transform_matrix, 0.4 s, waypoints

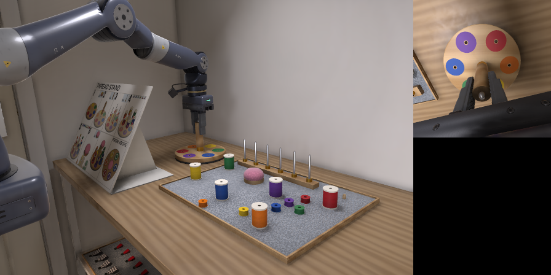R 723 86 92, 0 0 -100, 12 99 0, 24. Base. Camera -19 -650 333, 70 67 -25, 68 -73 -5
matrix: -0.993 0.121 0.002 0.723 0.121 0.993 -0.003 0.086 -0.002 -0.002 -1.000 0.092; gripper: 0.024
base: 0.000 0.000 0.000

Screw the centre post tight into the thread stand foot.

matrix: -0.532 0.847 -0.003 0.722 0.847 0.532 -0.003 0.086 -0.001 -0.004 -1.000 0.089; gripper: 0.018
